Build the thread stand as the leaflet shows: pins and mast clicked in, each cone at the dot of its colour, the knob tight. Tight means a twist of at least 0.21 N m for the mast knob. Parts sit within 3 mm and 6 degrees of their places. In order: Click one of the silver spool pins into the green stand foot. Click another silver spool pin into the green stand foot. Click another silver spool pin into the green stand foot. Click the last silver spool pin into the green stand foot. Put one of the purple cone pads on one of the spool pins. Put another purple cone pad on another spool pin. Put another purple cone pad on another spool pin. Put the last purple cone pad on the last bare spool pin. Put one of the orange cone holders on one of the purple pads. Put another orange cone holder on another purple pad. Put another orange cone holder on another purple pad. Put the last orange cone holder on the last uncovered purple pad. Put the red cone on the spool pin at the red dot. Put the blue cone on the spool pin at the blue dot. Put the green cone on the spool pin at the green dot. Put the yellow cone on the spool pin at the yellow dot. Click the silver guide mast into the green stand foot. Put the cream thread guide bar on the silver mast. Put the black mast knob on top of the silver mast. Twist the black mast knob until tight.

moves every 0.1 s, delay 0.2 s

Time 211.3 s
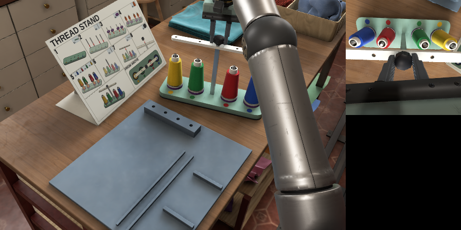C542 R537632479500600501404500530031e547579389

R499502498499552500500
R499502498500552500500
R499502498500553500500
R499502499499553501500
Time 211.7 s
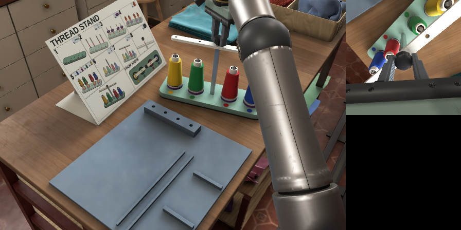C542 R537632479500600500454500589031e544580389

R499502499500552501500
R498502499500553500500
R498502499499553500500
R499502499500552500500
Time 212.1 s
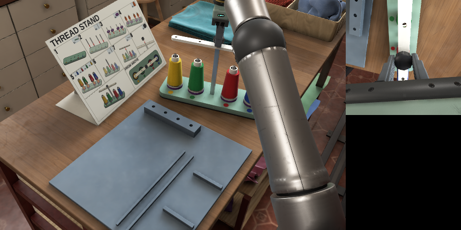C542 R537632479500600500531500595031e542581389

R499502499500552500500
R499502499499550500500
R499502499499538500500
R499502499500523500500
